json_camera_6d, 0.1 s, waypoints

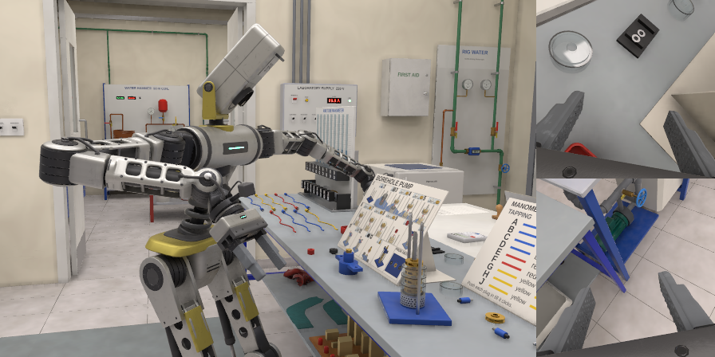R 2 170 906, 61 74 -28, -53 11 -84, 65. L 465 146 1823, 40 79 -47, -66 -12 -74, 82. Base. Camera 476, 1 -99 -13
{"right": {"position": [0.002, 0.170, 0.906], "rotation": [0.590, -0.661, -0.464, -0.532, 0.114, -0.839], "gripper": 0.065}, "left": {"position": [0.465, 0.146, 1.823], "rotation": [0.640, -0.607, -0.471, -0.658, -0.117, -0.744], "gripper": 0.082}, "base": [0.000, 0.000, 0.000]}

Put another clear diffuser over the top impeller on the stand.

{"right": {"position": [0.003, 0.170, 0.906], "rotation": [0.590, -0.660, -0.464, -0.532, 0.113, -0.839], "gripper": 0.065}, "left": {"position": [0.489, 0.149, 1.820], "rotation": [0.638, -0.632, -0.440, -0.607, -0.062, -0.792], "gripper": 0.083}, "base": [0.000, 0.000, 0.000]}
